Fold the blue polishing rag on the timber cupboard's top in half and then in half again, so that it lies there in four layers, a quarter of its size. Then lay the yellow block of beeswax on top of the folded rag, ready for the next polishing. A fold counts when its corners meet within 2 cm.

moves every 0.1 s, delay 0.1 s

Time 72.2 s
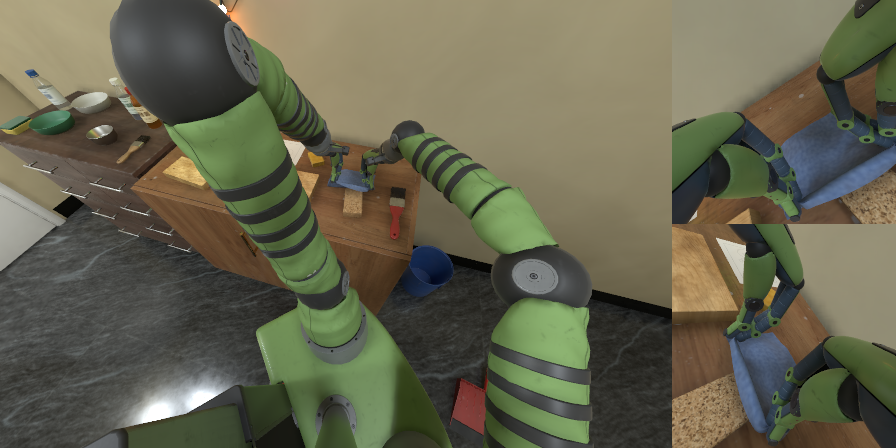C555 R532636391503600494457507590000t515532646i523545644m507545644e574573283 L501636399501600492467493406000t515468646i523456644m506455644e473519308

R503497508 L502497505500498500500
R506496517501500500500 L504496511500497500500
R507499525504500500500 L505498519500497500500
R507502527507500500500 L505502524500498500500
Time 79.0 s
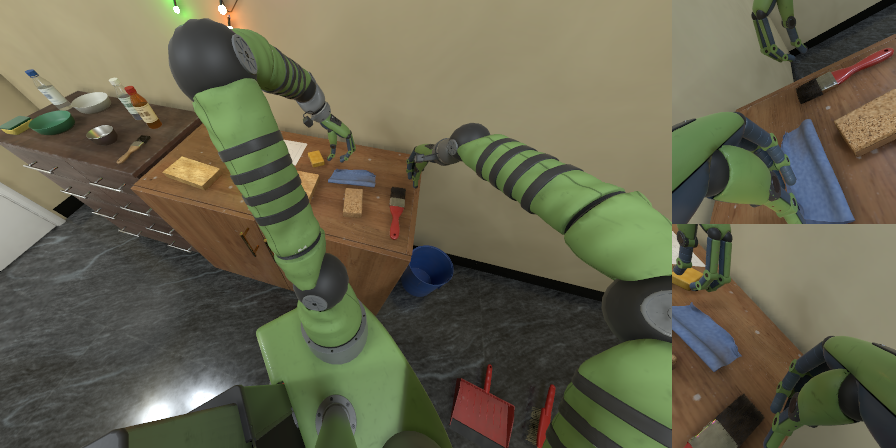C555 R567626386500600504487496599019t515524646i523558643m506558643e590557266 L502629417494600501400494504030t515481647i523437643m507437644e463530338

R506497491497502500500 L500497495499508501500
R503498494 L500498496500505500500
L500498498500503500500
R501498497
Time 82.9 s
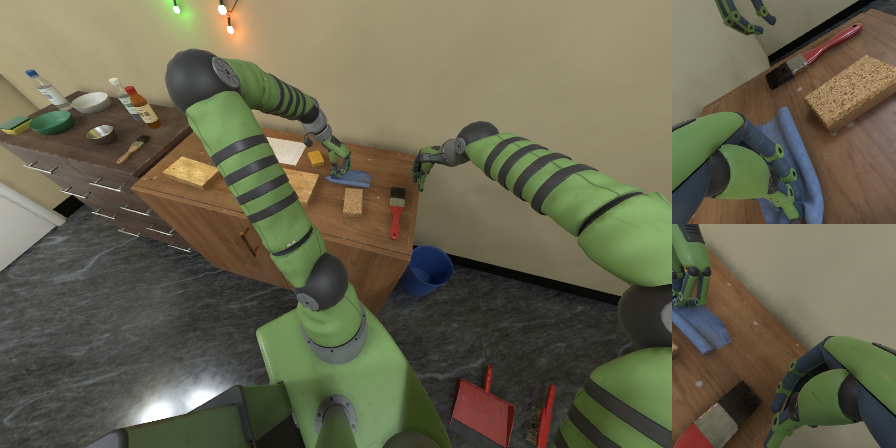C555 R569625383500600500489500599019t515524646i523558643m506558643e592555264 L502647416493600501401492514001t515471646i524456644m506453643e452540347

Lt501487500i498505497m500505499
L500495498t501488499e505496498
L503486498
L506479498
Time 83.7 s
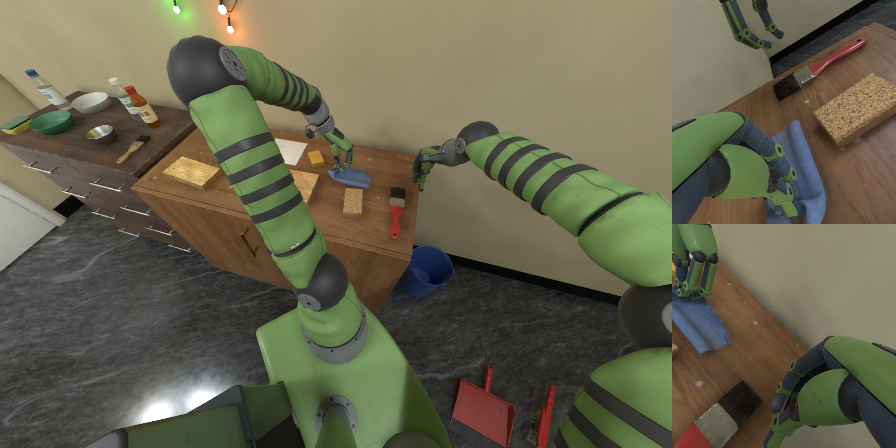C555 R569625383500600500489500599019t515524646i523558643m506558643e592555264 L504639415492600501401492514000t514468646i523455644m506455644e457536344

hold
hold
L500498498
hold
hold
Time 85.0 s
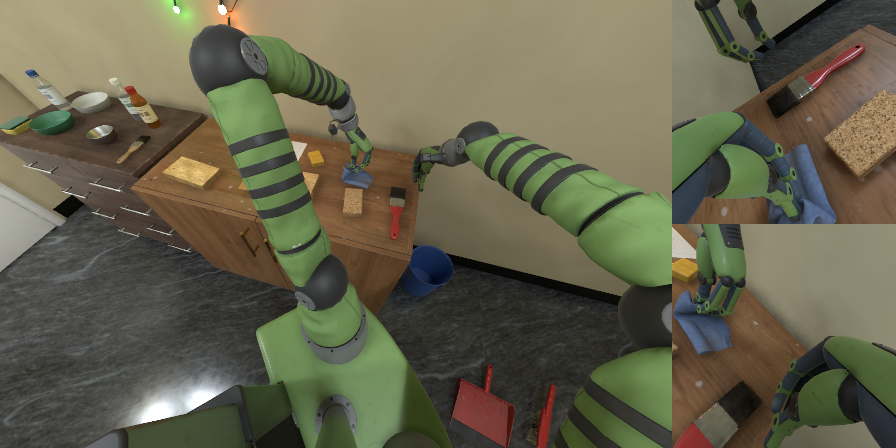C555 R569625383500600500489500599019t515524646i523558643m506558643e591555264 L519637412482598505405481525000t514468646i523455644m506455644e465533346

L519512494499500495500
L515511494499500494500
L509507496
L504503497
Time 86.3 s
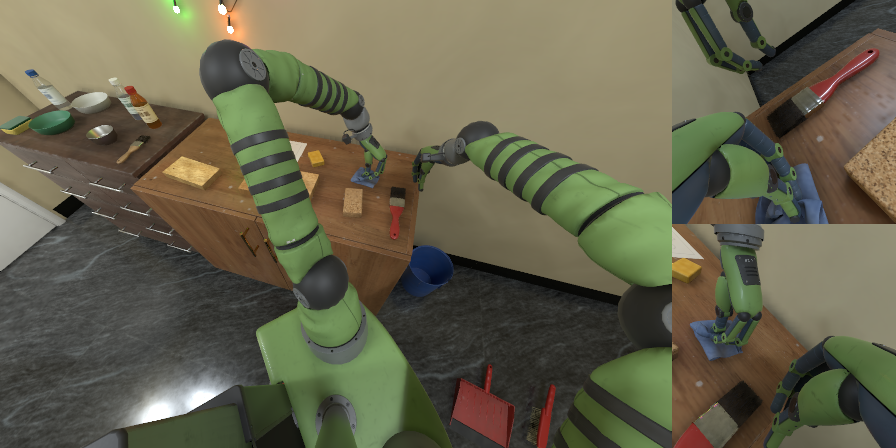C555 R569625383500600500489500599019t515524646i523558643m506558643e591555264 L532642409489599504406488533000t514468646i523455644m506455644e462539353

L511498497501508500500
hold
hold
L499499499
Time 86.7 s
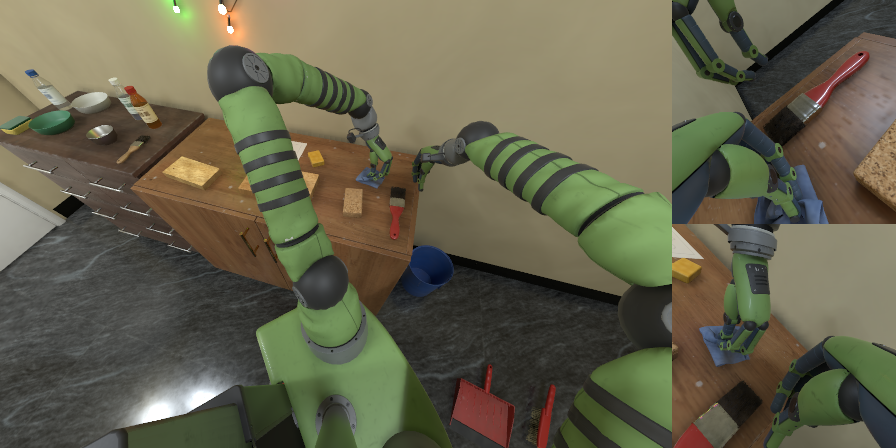C555 R569625383500600500489500599019t515524646i523558643m506558643e591555264 L536642409489599505410488542000t514468646i523455644m506455644e463542357

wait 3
Rt505502500i501506502m500501501
Rt535519496i503533504m500515505
Rt558544481i504567495m500553509
Rt554566460i503583476m499591491
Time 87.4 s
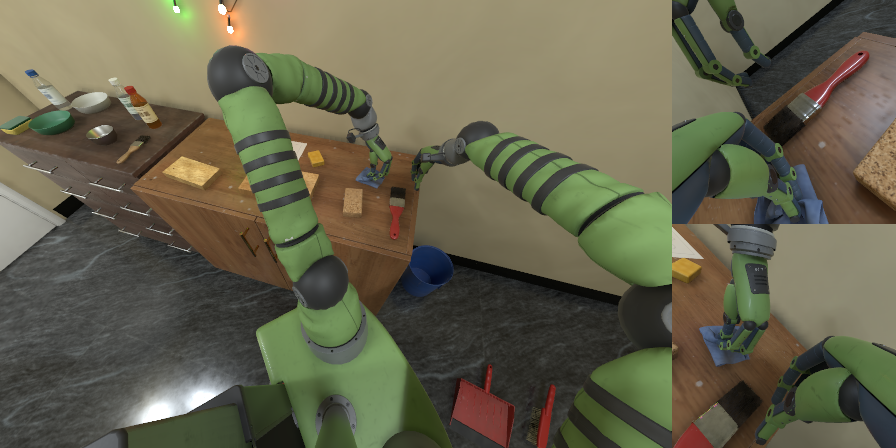C555 R569625382500600500489500599025t538534646i525580647m506568648e591555264 L536642409489599505410488542000t514468646i523455644m506455644e463542357

Rt519572447i500562472m498585477
Rt493553457m498557469
Rt484528479i500511490
Rt488510495i501506493m499511489
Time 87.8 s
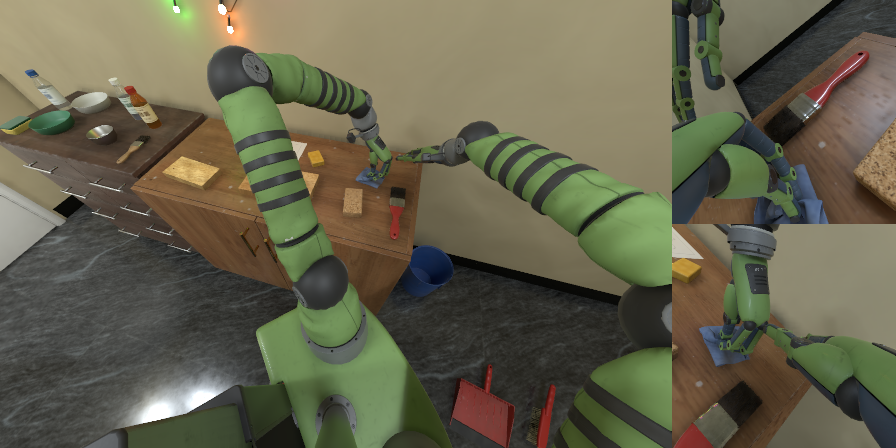C555 R569625383500600500489500599031t572615588i526656620m505667626e591555264 L536642409489599505410488542000t514468646i523455644m506455644e463542357

Rt493504498i501506493
R500502496500498500500
R501508492501494499500
R502515487503489498500
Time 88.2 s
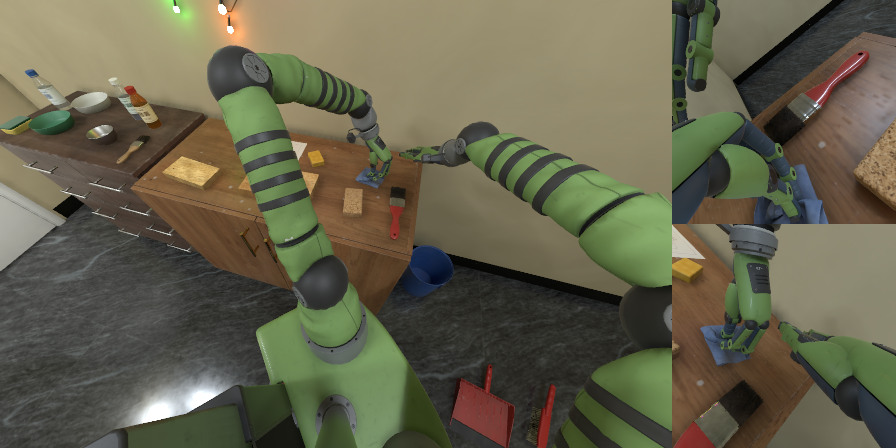C555 R569626382500600500487500599031t563622585i527662612m504674619e592555264 L536642409489599505410488542000t514468646i523455644m506455644e463542357

R503522482504484498500
R504525480504481498500
R504526479504480498500
R502525481504481497500
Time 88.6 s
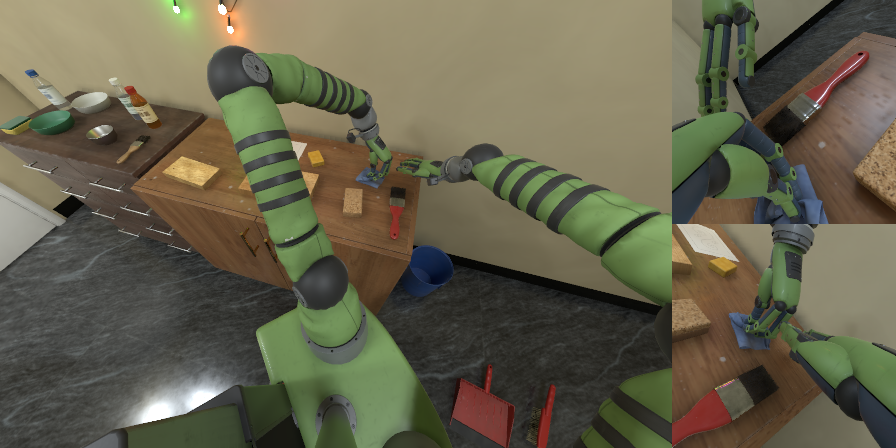C555 R571634376503600506467496594031t563622585i527662612m504674619e600557260 L536642409489599505410488542000t514468646i523455644m506455644e463542357

R498524485504483498500
R492523493503486499500
R486523500501491499500
R481521506
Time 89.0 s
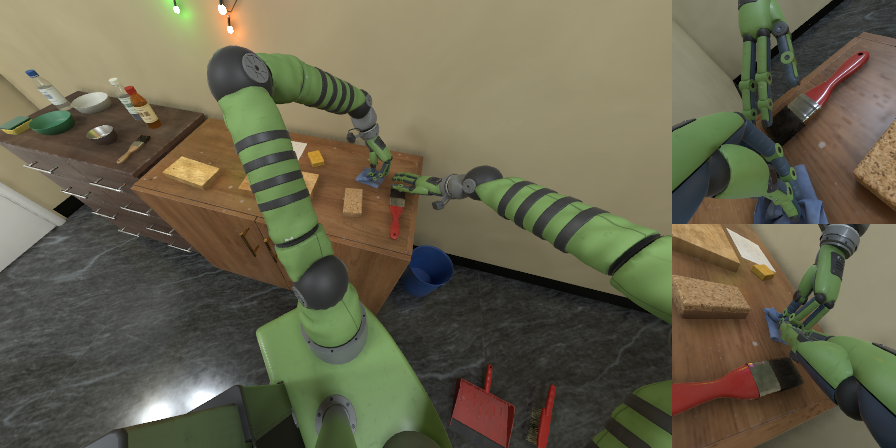C555 R570643372504599511448492585031t563622585i527662612m504674619e610563258 L535642409489599505410488542000t514468646i523455644m506455644e462542357

R478519510500498500500
R480517511
R484515509500499500500
R487513506500499500500
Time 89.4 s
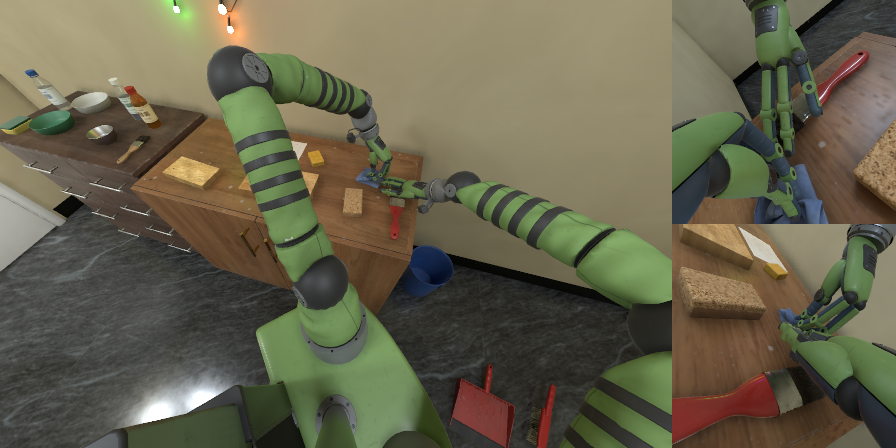C555 R562651376503599511446493584031t563622585i527662612m504674619e607567264 L536642409489599505410488542000t514468646i523455644m506455644e463542357

R492511503
R495508501
hold
hold
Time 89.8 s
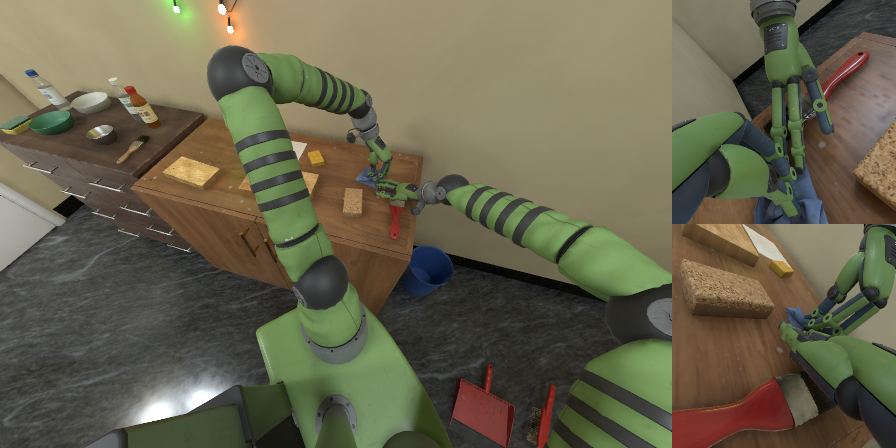C555 R559655378503599510445493583031t563622585i527662612m504674619e604570267 L536642409489599505410488542000t514468646i523455644m506455644e463542357

R500499499
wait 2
R500502499502500497500
R500505499503500495500
R499504499503500496500
L500498499
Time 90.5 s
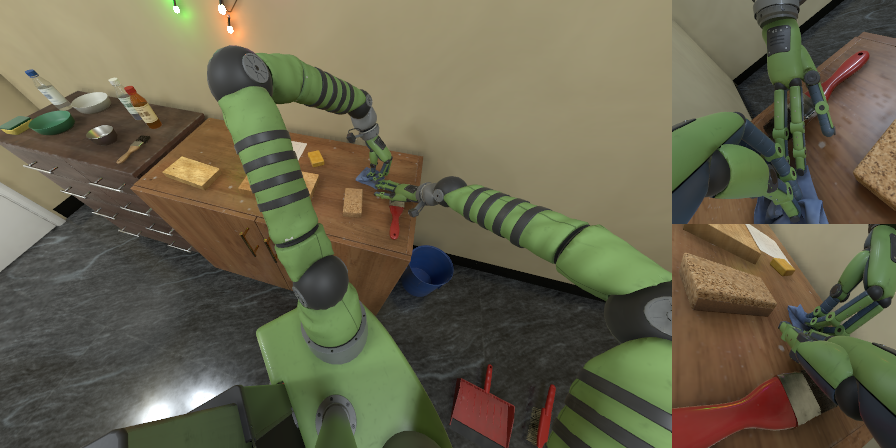C555 R560656378506599512445493583031t563622585i527662612m504674618e603568267 L536642409489599505410488542000t514468646i523455644m506455644e463542357

Rm501499501 L505497499500501500500
Rm501499502 L509495499500502500500
L513495500500502500500
L513495500
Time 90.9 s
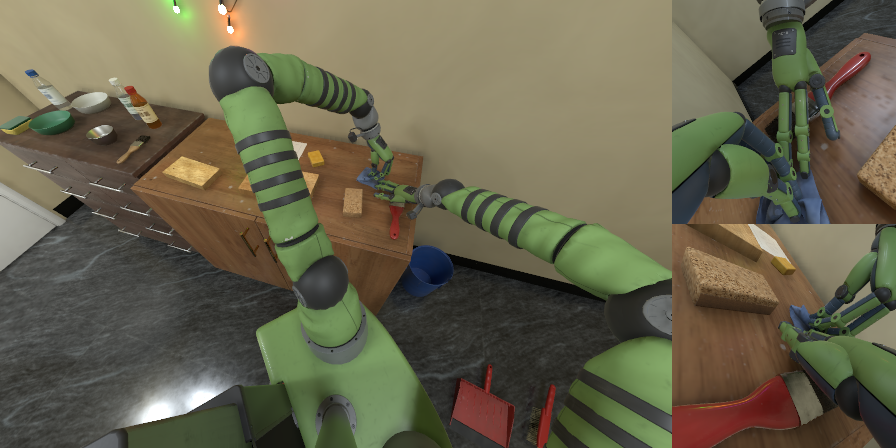C555 R560657378507599514445492583032t563622585i527662612m504675617e602567267 L537642409489599505410488543000t514468646i523455644m506455644e463543358

Rm501497503 L513497499
L512498498e507502506
Re502504501 L508498499
L503498499
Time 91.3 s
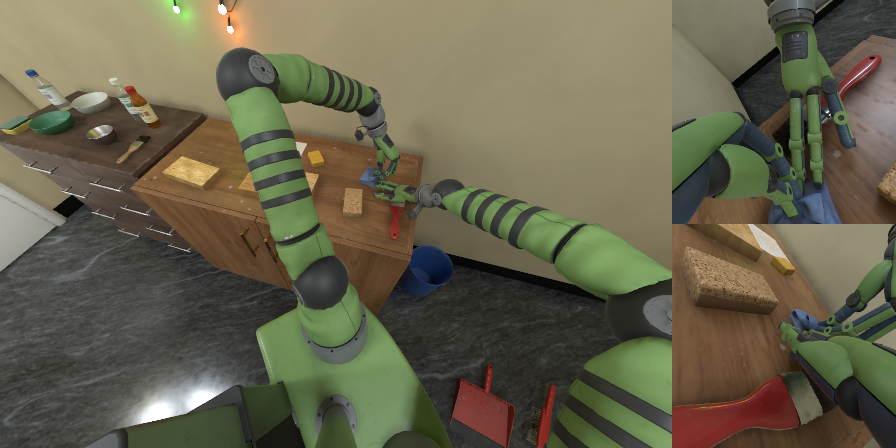C555 R560656378507599514445492583032t563622585i527662612m504675618e602567267 L542641409489599505411488543000t514468646i523455644m506455644e465544360

hold
Rm500497503
hold
Rm500497504
L498499499499501498500t501494500i499501498m500500499
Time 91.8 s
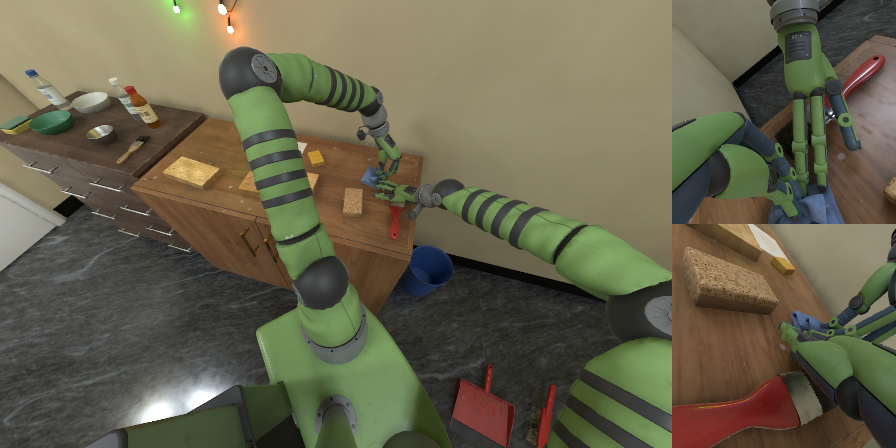C555 R560656378507599514445492583032t563622585i527662612m504674618e602568267 L543641409489599505411488543000t514468646i523455644m506455644e466544360

L496500500499501497500t501503501i500492500m500492500
L496500500499500497500t501509501i500487500m500487500
Rm501496504 Lt500511500i500487500m500488500
Lt500507500i500492500
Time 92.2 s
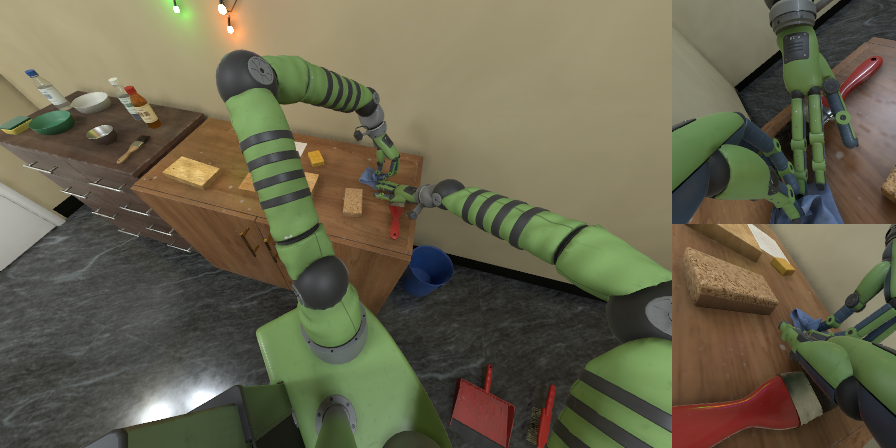C555 R560656378507599515445492583032t563622585i527662612m504674619e603568267 L542641409492600504411491544013t515473647i523445644m506445644e464545361

hold
Rm500497503
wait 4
Li501498501
hold
L499500501497500495500
L498502504494500488500
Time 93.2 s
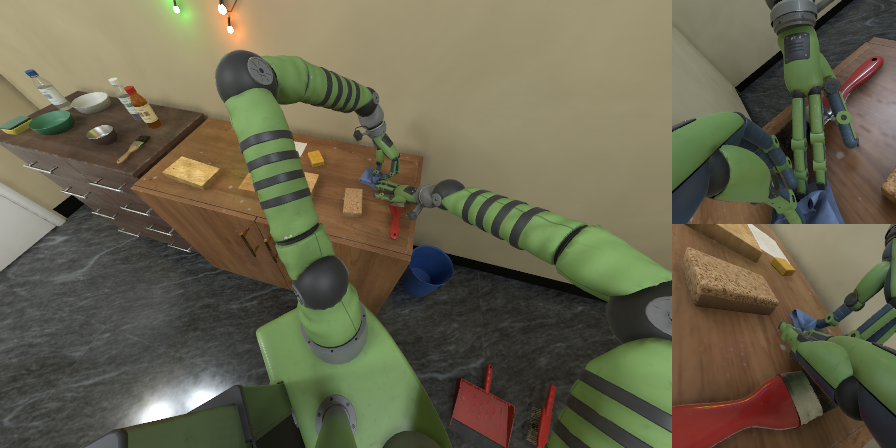C555 R560656378507599515445492583031t563622585i527662612m504674619e603568267 L542641409492600504411491544022t515477647i523441644m506440644e464545361

L498503506491500483500
L500503505491500482500
L506501501493500485500i499501500
L510501497495500489500e488521511
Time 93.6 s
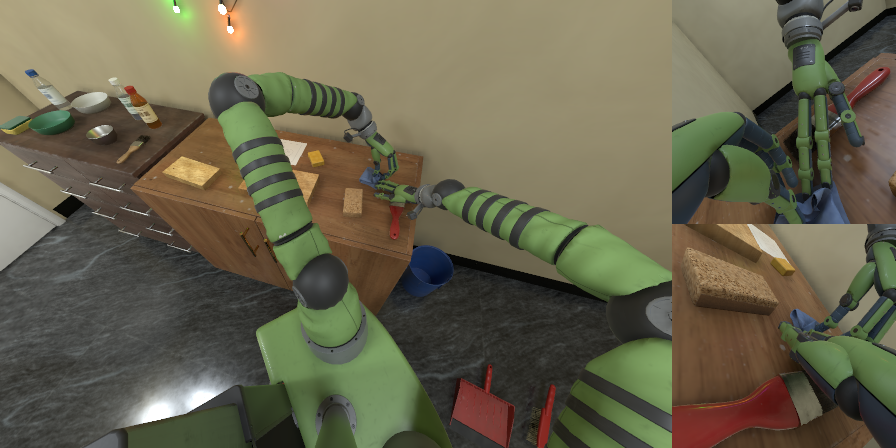C555 R560656378507599515445492583031t563622585i527662612m504673619e603568267 L543642411513599494411514544023t515477647i524439644m506440644e454555366

L513500494496500492500e494515509
L513500494496500493500e496514508
L509500495498500495500
L504499497499500497500
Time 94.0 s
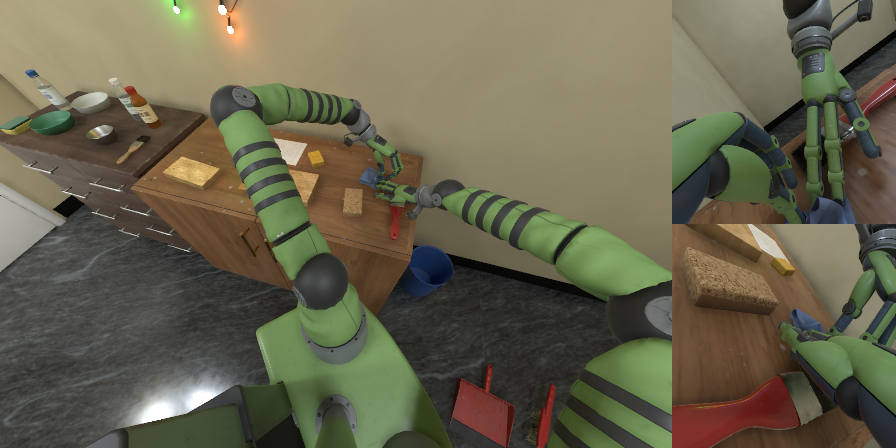C555 R560656378507599515445492583031t563622585i527662612m504674619e603568267 L549643409523597488413526543022t515477647i523440644m506440644e451562369

hold
Rm500498503
hold
R500500498
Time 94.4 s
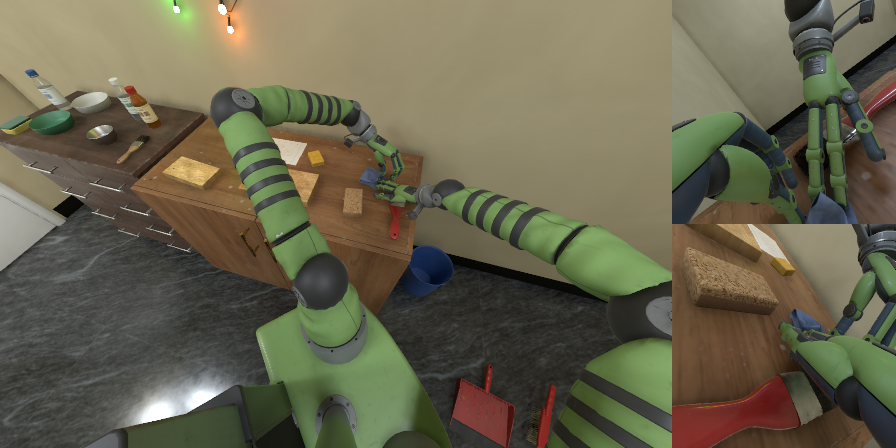C555 R560656378507599515445492583031t563622585i527662612m504674619e603568267 L549643409525596488414528542022t515477647i523440644m506440644e450563369

R503497494
R506493488
R510489482
R512487477m500498502
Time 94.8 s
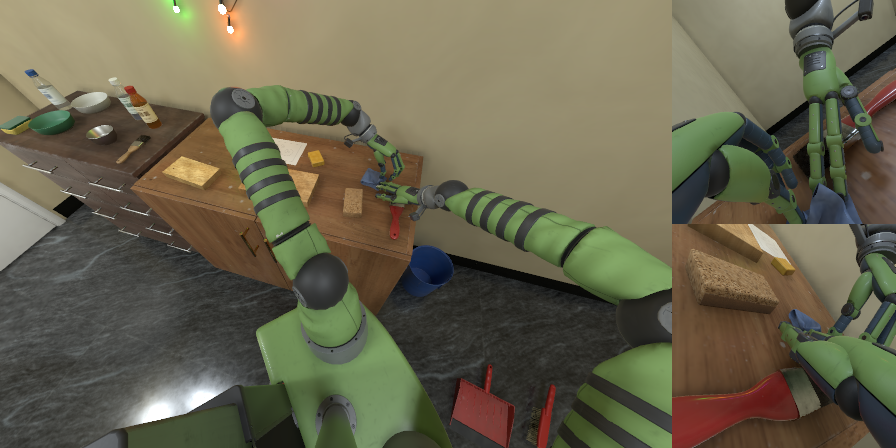C555 R561655375507599514445492583031t563622585i527662612m504672621e604567265 L549643409525596488414528542022t515477647i523440644m506440644e450563369

R514484472498502501500m500501498
R514479468497505502500m500502497
R514473475496509503500
R513469486495513504500
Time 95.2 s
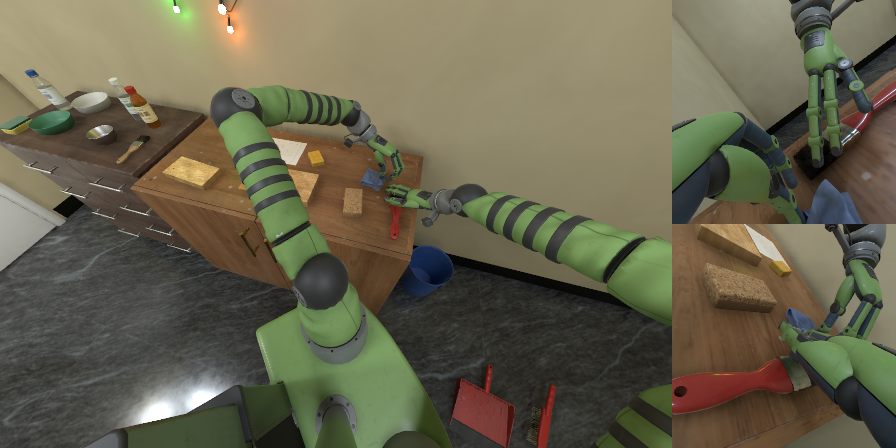C555 R567649365507599512448493585031t563622585i527662612m504673619e607560257 L549643409525596488414528542022t515477647i523440644m506440644e450563369

R512467506495515504500
R510468524495517504500
R509470534496517504500
R508472536496516503500
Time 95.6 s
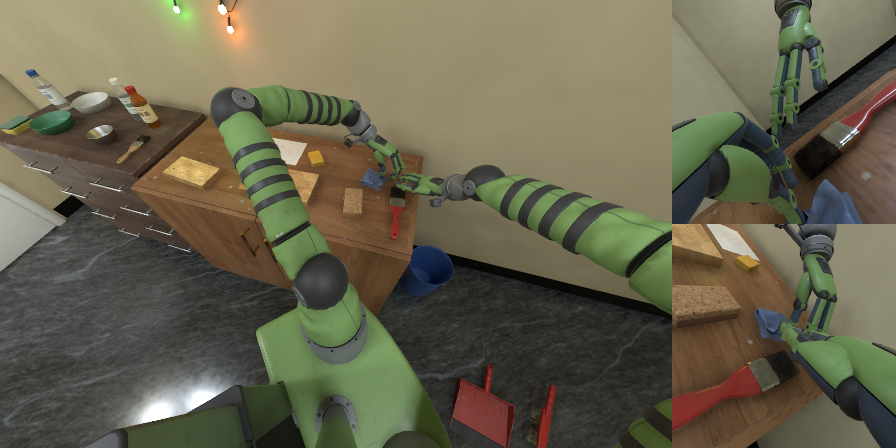C555 R571638369503600504466497594031t563622585i527662612m504673619e604554254 L549643409525596488414528542022t515477647i523440644m506440644e450563370

R506478528497512502500
R504484518498509501500
R502492508
R500495503
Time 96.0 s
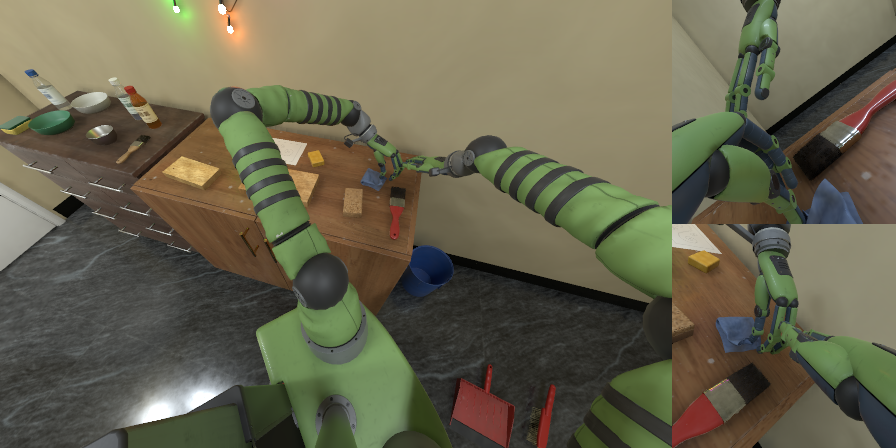C555 R573630378500600500481500598031t563622585i527662612m504673619e597556261 L549643409525596488414528542022t515477647i523440644m506440644e450563369

hold
hold
hold
R506501496500499500500 L493493497
R513503492500497500500 L487489494
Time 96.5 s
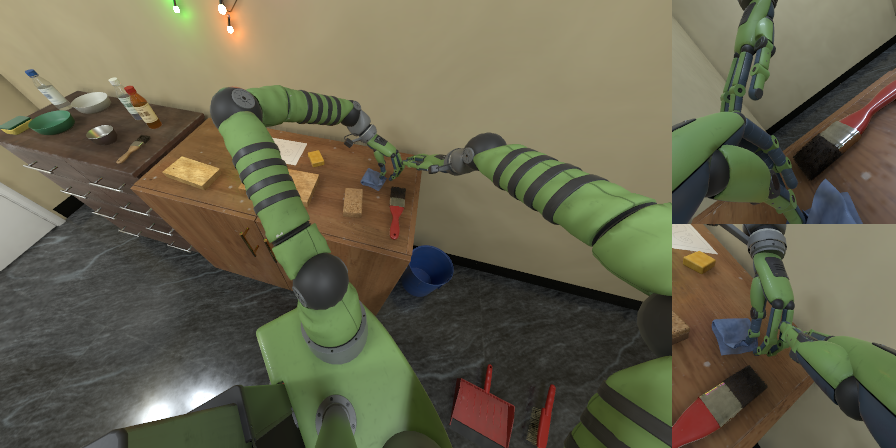C555 R573630379500600500481500598031t563622585i527662612m504673619e596556262 L549642409525596488414528542022t515477647i523440644m506440644e450563369

R518504489500496500500 L480489487500500499500
R518503489501496500500 L479495482
R516503490500497500500 L482503482499500498500
R514503492500497500500 L490508485499500498500
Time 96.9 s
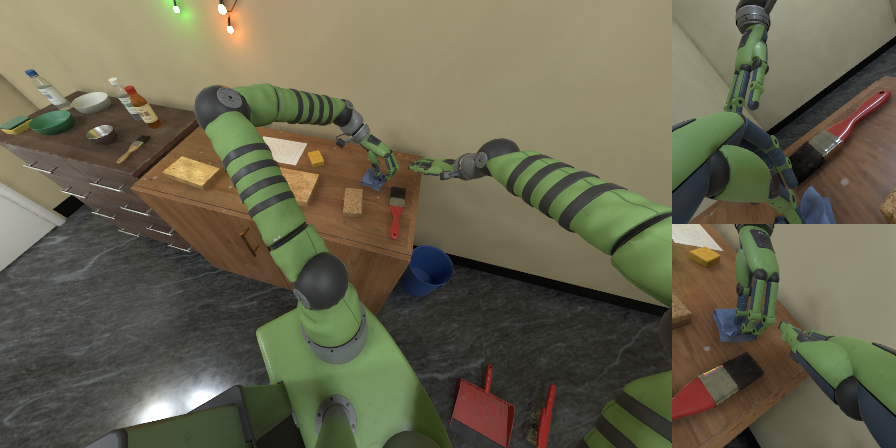C555 R579632376500600500477500597031t563622585i527662612m504673619e601557260 L542640404526596488414528542022t515477647i523440644m506440644e446560364

R508502494 L500508487498500498500
L508505488499500498500
R501499498 L513501489e504501504
L514499490500500499500e506499504
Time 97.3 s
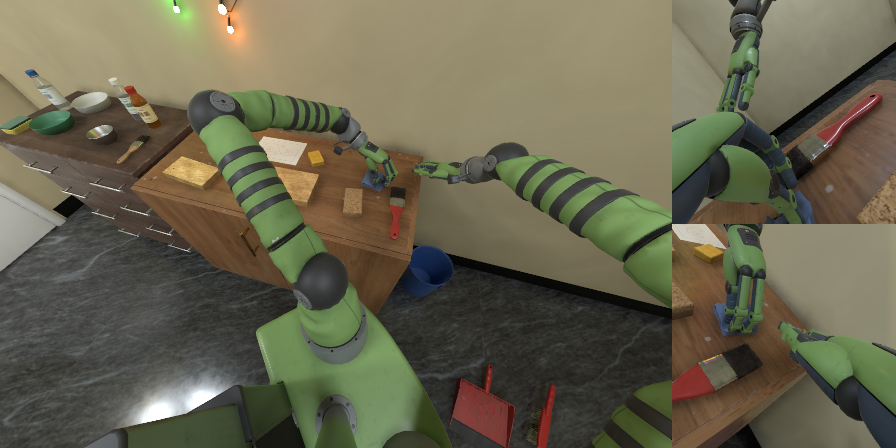C555 R582632374500600500475500597031t563622585i527662612m504673619e605558258 L543643400528595486415531542022t515477647i523440644m506440644e442561362

R500499499 L512494491e507496502
L509489493500500500500e506493499
L504481497501500501500
L498475501501499503500
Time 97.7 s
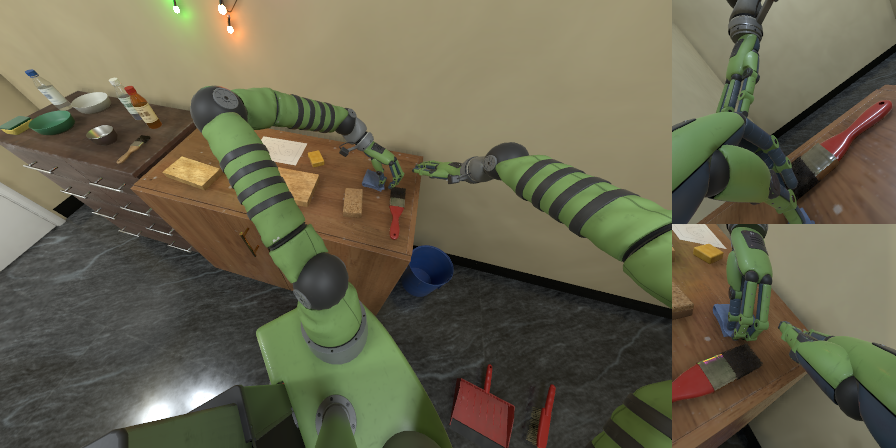C555 R582633374500600500475500597031t563622585i527662612m504673619e605558258 L547641397528595486415531542022t515477647i523440644m506440644e444560363

L492476505502494505500
L488480507502489507500
L485484509503485508500
L483485510503483509500
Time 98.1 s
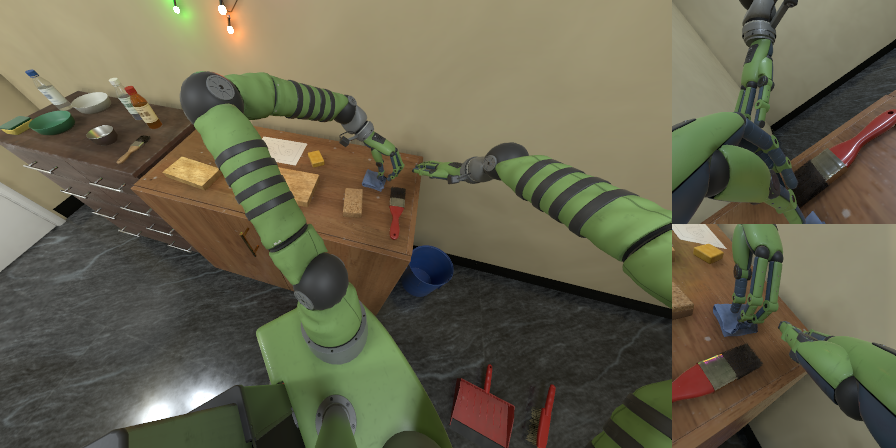C555 R582633374500600500475500597031t563622585i527662612m504673619e605558258 L544633400523597491409524534022t515477647i523440644m506440644e447551357

L482486510503483509500
L483488510502485508500
L487491507502489506500
L491494504501493504500
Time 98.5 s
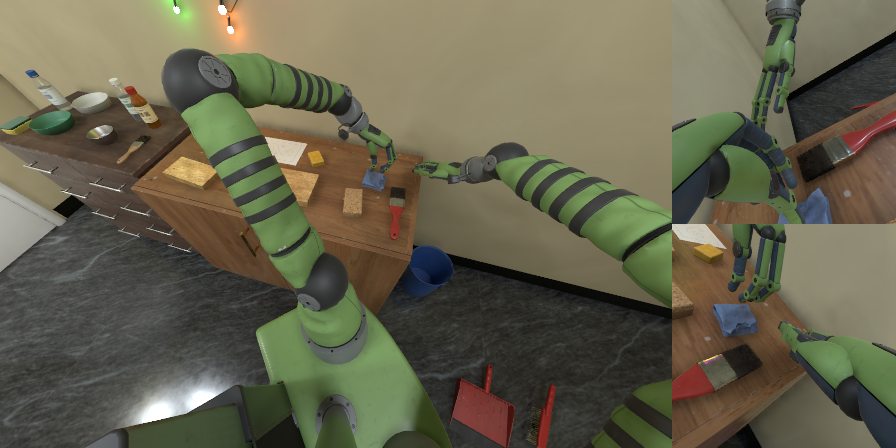C555 R582633374500600500475500597031t563622585i527662612m504673619e605558258 L537628404513599497402513515022t515477647i523440644m506440644e451540346

L496496501501496502500
L498498500
hold
hold
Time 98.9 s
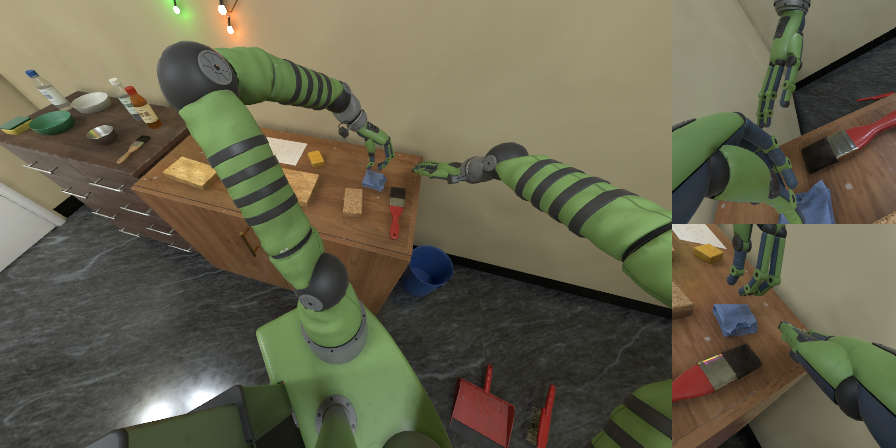C555 R582633375500600500475500597031t563622585i527662612m504673619e605558258 L535628405511599499401511511022t515477647i523440644m506440644e453537342

R498504506502499501500
R496510514505499502500
R494520525508498502500e505525517
R492525533510497503500e504533522
R490530539511496503500e503540525
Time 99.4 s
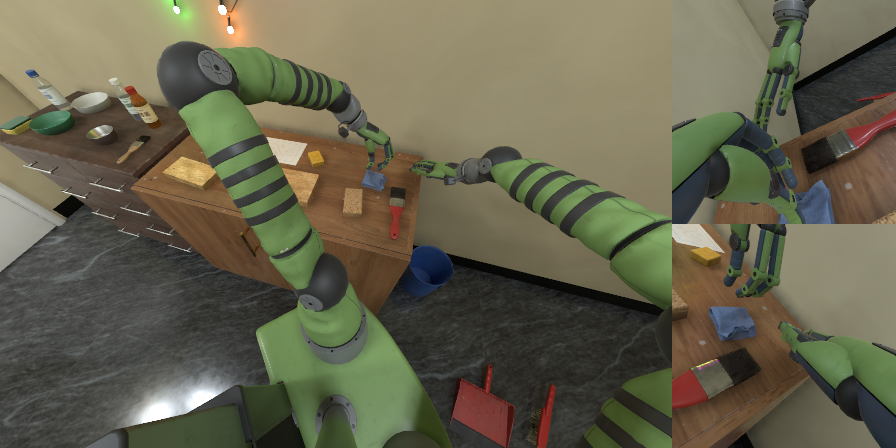C555 R581636380498600505474495596031t563622585i527662612m504673619e605562261 L536628405511599499401511511022t515477647i523440644m506440644e453537342

R490530541512496503500
R490531541513497503500
R490531540513497504500
R491529536512497504500
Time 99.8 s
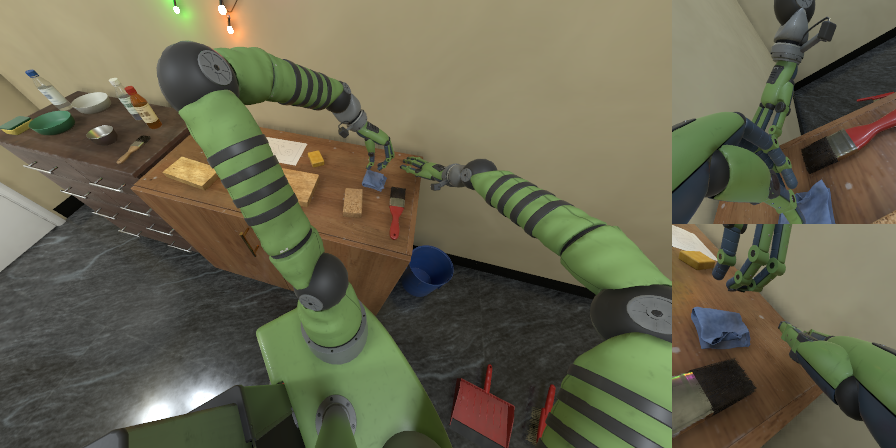C555 R577648396493598519470480593031t563622585i527662612m504673619e606578271 L536628405511599499401511511022t515477647i523440644m506440644e453537342

R493525532510497503500
R495517522507498502500
R497510513505499501500
R498503505
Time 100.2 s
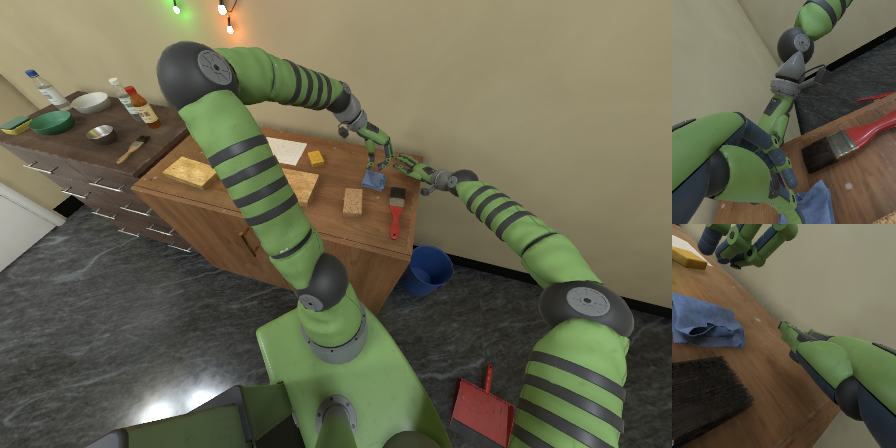C555 R574658409488595530467468589031t563622585i527662612m504673619e604595278 L535628405511599499401511511022t515477647i523440644m506440644e453537342

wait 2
R500499499
hold
R500498498 L498499499t500503500i500497500m500497500
R501493492499500499500 L491499505500498501500t500509500i500492500m500492500
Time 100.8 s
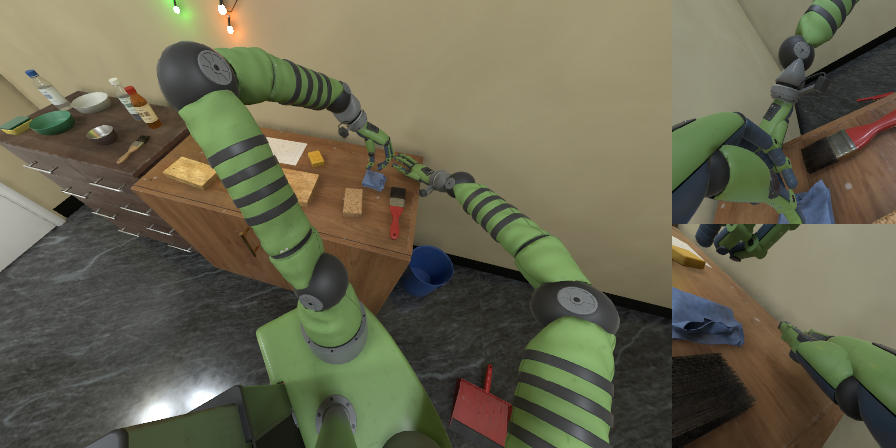C555 R573659411488594532467466588031t563622585i527662612m504673619e604597279 L536628405511599499401511511022t515477647i523440644m506440644e453537342

R503487484496501499500 L481499512500495501500t500514499i500487500m500487500e500499497
R506479473494501498500 L468500521500491501500t500517499i500484500m500484500
R508473465491502497500 L458500528500488502500t500517498i500484500m500484500
R510469460490502496500 L452501533500486502500
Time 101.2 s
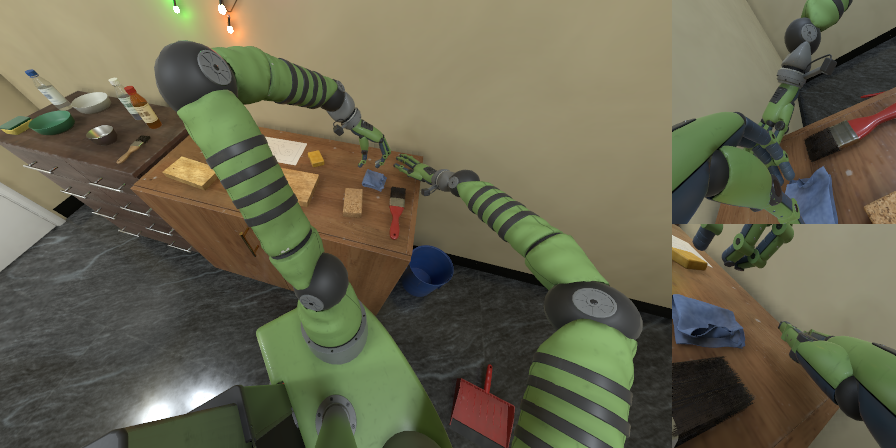C555 R574655405489595528468470590031t563622585i527662612m504673619e605590276 L529628410510600499401510505049t515491646i523427644m506427644e453536341

R509468459489503497500 L450501534500486502500
R510468458489503497500 L449502534500486502500
R509469459489502497500 L450501534500486503500e495505505
R509471462490502497500 L450501534500486503500e496506506
